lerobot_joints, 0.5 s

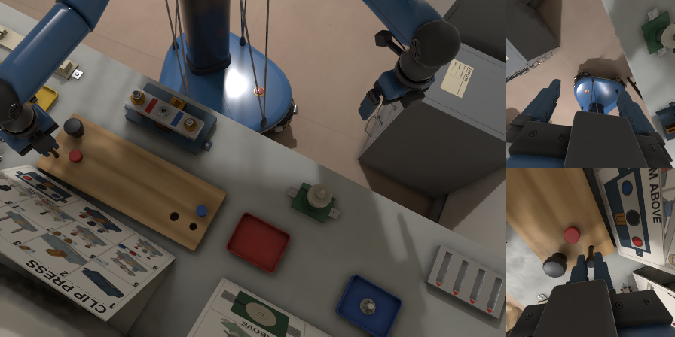R joints 49 8 85 0 -93 -75, 348 -527 79, 0 0 -100, 44 -90 0, 15. L joints -4 21 90 0 -111 4, 554 186 203, 0 0 -100, 0 -100 0, 94. Torso joints 830. Base. Camera 812 -277 1011, -26 17 -95, 36 93 7
{"right_j1.pos": 49.2, "right_j2.pos": 8.4, "right_j3.pos": 85.0, "right_j4.pos": -0.1, "right_j5.pos": -93.3, "right_j6.pos": -75.4, "right_grip.pos": 16, "left_j1.pos": -3.5, "left_j2.pos": 20.9, "left_j3.pos": 89.9, "left_j4.pos": 0.0, "left_j5.pos": -110.8, "left_j6.pos": 3.5, "left_grip.pos": 100, "t1.pos": 830.1, "forward.pos": 0.0, "left.pos": 0.0, "turn_left.pos": 0.0}

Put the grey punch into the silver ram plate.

{"right_j1.pos": 40.7, "right_j2.pos": 0.3, "right_j3.pos": 103.3, "right_j4.pos": -0.1, "right_j5.pos": -103.6, "right_j6.pos": -66.8, "right_grip.pos": 8, "left_j1.pos": -3.5, "left_j2.pos": 20.9, "left_j3.pos": 89.9, "left_j4.pos": 0.0, "left_j5.pos": -110.8, "left_j6.pos": 3.5, "left_grip.pos": 100, "t1.pos": 830.2, "forward.pos": 0.1, "left.pos": 0.1, "turn_left.pos": 0.0}
